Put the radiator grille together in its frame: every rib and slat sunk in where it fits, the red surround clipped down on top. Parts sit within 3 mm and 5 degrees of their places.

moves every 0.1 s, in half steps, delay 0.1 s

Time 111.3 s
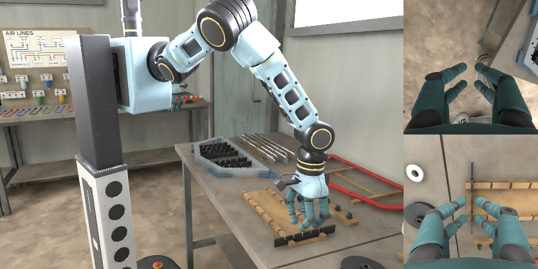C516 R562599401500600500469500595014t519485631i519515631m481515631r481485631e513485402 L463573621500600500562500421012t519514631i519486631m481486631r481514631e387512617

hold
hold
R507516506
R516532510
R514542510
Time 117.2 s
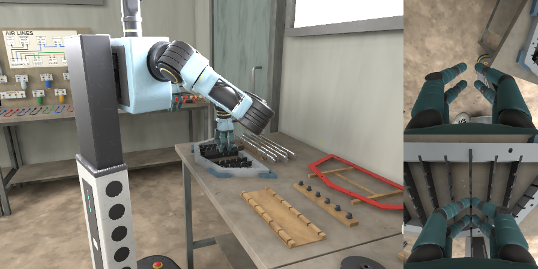C516 R523599534501600498531498405000t519493630i519507630m481507631r481494631e540547460 L463573621500600500562500421012t519514631i519486631m481486631r481514631e386512617

hold
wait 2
R501500496
hold
R501500496
hold
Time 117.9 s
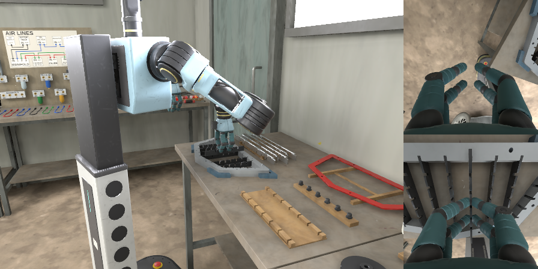C516 R523599534501600499531499405000t519493630i519507630m481507631r481493631e540547460 L463573621500600500562500421012t519514631i519486631m481486631r481514631e386512617

hold
hold
R499504498501500496500
R499508498503502495500
R499512498503502495500
R499514498
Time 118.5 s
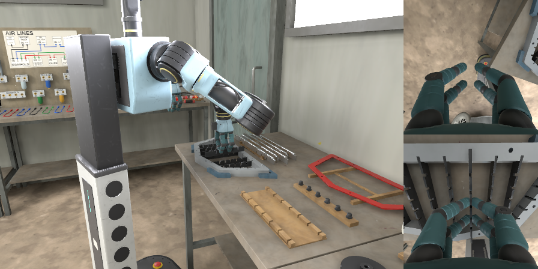C516 R523600534503600500530499405000t519493630i519507630m481507631r481493631e539548460 L463573621500600500562500421012t519514631i519486631m481486631r481514631e386512617

R497512497
R495508497
R497508497499500504500
R499510498498500508500
R500508498
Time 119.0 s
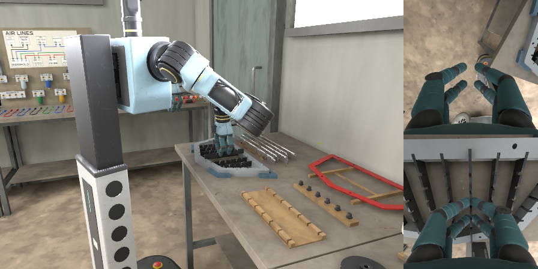C516 R523603534503600500530499405000t519493630i519507630m481507631r481494631e539548459 L463573621500600500562500421012t519514631i519486631m481486631r481514631e386512617

hold
hold
hold
R500508498
R500516498
R500520498
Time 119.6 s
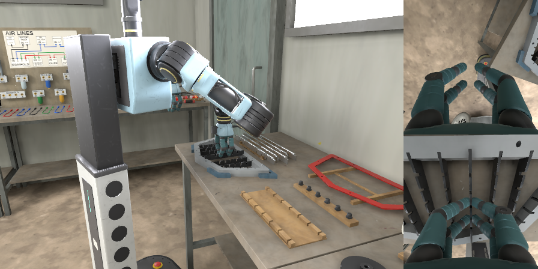C516 R523605534500600499530499405000t519493630i519507630m481507631r481494631e539549459 L463573621500600500562500421012t519514631i519486631m481486631r481514631e386512617

R500518498
R500512498
hold
hold
R500500498
hold
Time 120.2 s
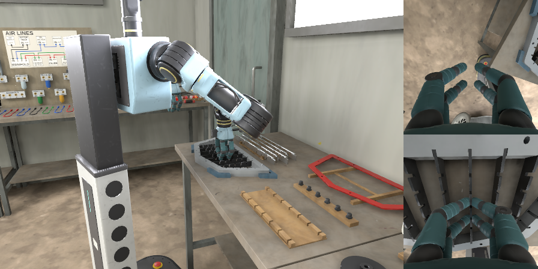C516 R523608534500600499530499405000t519493630i519507630m481507631r481494631e538549459 L463573621500600500562500421012t519514631i519486631m481486631r481514631e386512617

Rt500513493i500477486m500475485r500523486
Rt500505498i500492496m500491496r500508496
Rt500499500i500501500m500501500r500499500
Rt500497500i500503500m500503500r500497500
Rt500496500i500504500m500504500r500496500
hold
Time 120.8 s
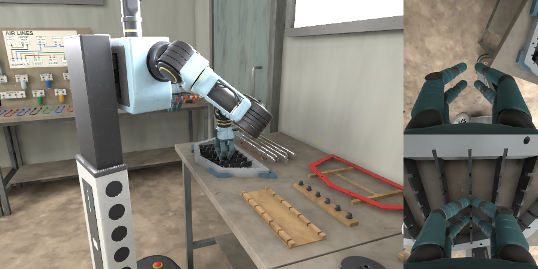C516 R523608534500600499530499405002t519491630i519509630m481509631r481491631e538549459 L463573621500600500562500421012t519514631i519486631m481486631r481514631e386512617

Rm500504500r500496500
Rt500498500i500502500
R499496498t500498501i500502501
R499474498
R503448497500504500500r500499500
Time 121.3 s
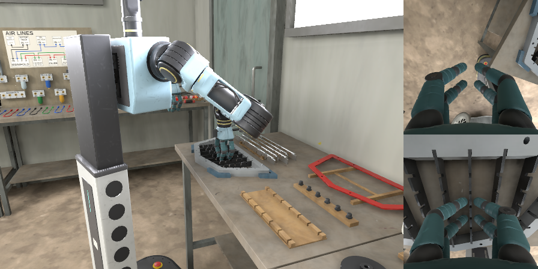C516 R523607534500600499530499405010t519487631i519513631m481514631r481486631e538549459 L463573621500600500562500421012t519514631i519486631m481486631r481514631e386512617

R521430491500524500500t500499500i500501500
R540426481500548500500
R560438471500574500500
R574454466500590502500
R581466464500598502500
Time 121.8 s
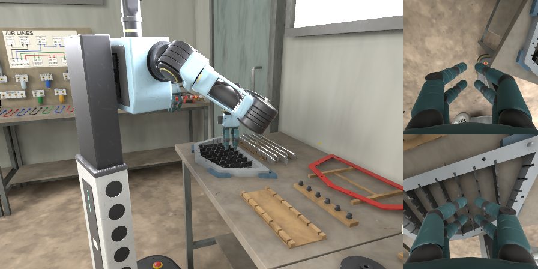C516 R531593530500600500498500400013t519485631i519514631m481514631r481486631e541545456 L463573621500600500562500421012t519514631i519486631m481486631r481514631e386512617

R583468462500600500500
R581470462500600500500
R581470462500600498500
R576472465499594498500
R570474467498586500500
